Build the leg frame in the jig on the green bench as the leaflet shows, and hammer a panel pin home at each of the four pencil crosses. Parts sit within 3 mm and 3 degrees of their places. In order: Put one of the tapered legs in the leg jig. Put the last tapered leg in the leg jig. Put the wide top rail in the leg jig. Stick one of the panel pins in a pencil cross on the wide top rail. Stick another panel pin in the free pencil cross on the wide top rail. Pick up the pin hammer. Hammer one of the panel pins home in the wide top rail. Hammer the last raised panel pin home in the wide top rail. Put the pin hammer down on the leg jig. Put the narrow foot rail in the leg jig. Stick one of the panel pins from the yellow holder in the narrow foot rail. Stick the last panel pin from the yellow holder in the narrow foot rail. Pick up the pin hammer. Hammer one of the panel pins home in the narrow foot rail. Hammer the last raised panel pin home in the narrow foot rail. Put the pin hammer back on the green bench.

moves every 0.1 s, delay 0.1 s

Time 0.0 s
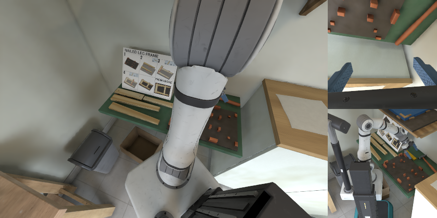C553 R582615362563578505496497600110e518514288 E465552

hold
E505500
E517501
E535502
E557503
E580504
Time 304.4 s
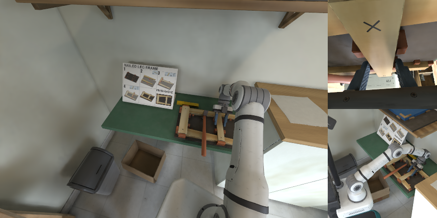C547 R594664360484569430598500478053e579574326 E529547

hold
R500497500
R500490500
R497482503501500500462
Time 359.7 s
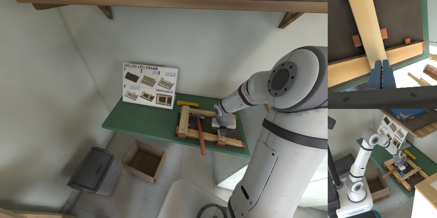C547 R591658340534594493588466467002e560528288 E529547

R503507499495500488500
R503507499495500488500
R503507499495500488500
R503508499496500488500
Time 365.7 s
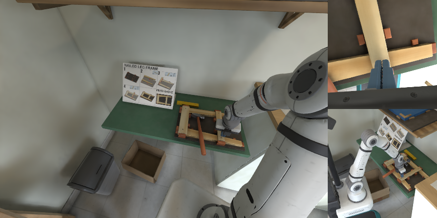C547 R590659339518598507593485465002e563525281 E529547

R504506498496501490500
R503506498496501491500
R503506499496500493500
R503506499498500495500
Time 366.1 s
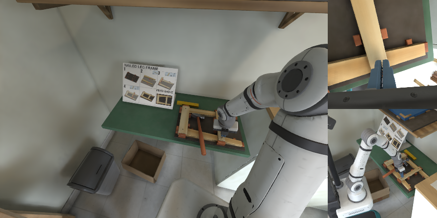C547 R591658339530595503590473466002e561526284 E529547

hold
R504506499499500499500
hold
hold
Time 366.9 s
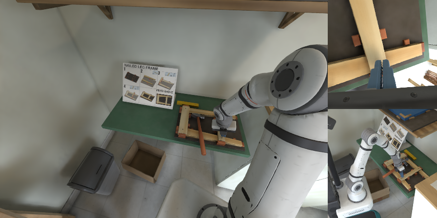C547 R591658339536593500588466467002e560527285 E529547

R505507498496500492500
R505507498496500492500
R505507498497501492500
R505507498498501494500
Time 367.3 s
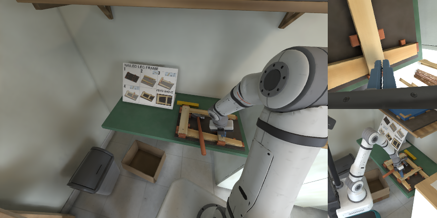C547 R592658339546589497584456468002e558528288 E529547

hold
hold
hold
hold
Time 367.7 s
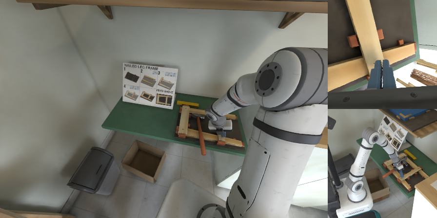C547 R592659339548588496583454468002e557529289 E529547

R506506497498500497500
R507506497497500494500
R506506498496500492500
R504506499496500492500
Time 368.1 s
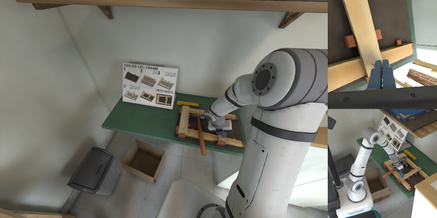C547 R593659339553584493580447470002e556530292 E529547

R503505499497500492500
R503504499497500492500
hold
hold
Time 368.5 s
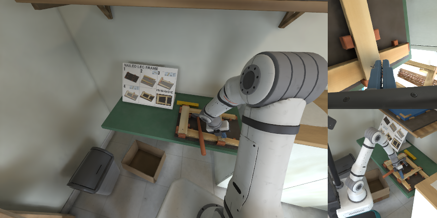C547 R594660338561578490574439472002e554533296 E529547

hold
hold
R499500500
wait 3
R500496500
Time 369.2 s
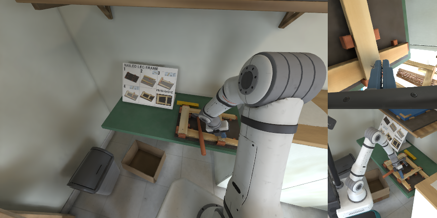C547 R593660338561578490574439472002e554533296 E529547

R500492500
R501487500
R501483501
R498476507500500501500
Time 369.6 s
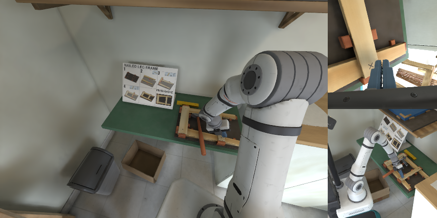C547 R594656338561579490574439472002e554531292 E529547

R494473516501500502500
R487479530502499505500
R482488541502498508500
R479497547503497511500
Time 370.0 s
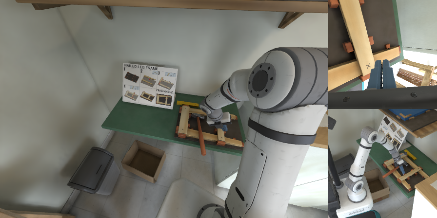C547 R590647347557582492577443472002e553529290 E529547

R478501548504497512500
R477503549504497513500
R477503551504497513500
R477503552505497513500
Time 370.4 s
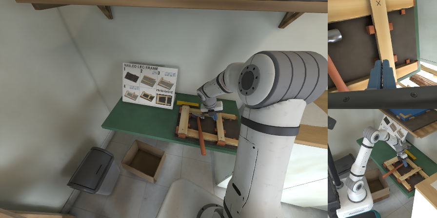C547 R582647364545589497586456473002e553533295 E529547

R476503551505497513500
R477502550505497513500
R478501550504497513500
R478500549504497514500
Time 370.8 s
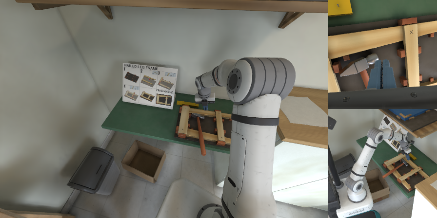C547 R571649388526596505594476474002e553542307 E529547

R477500549504498513500
R477501549504498512500
R478504548504498511500
R482515542503498508500
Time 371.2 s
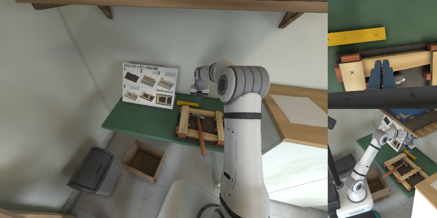C547 R562648405510599509597492476002e553550315 E529547

R486525534502499504500
R492531520
R497529508501500501500
R500522500
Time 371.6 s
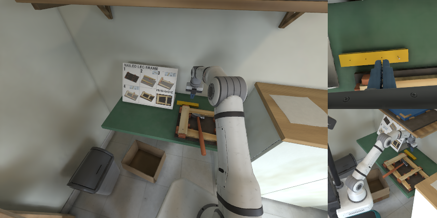C547 R556657419503599512598500478002e553564325 E529547

R501515498
R501508499
hold
R500500500
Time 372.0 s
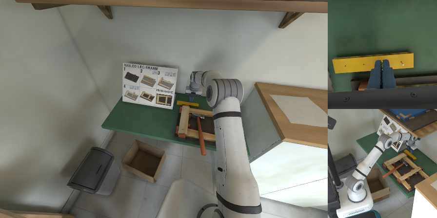C547 R556664419502599512598501478002e553566326 E529547

hold
hold
R499501499
R499502498
R499502499
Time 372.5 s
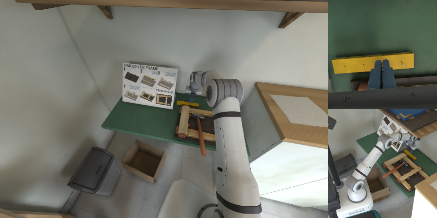C547 R556664419502599512598501478002e553567327 E529547

R499502500
R499503500
R500503500
hold
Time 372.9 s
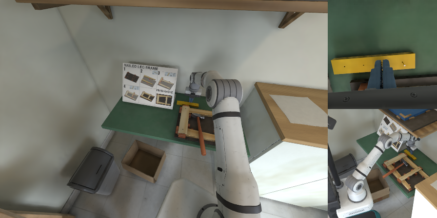C547 R555665419502599513598501478002e553567327 E529547

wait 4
R500500499
R500499500
hold
R500499501
R500500501
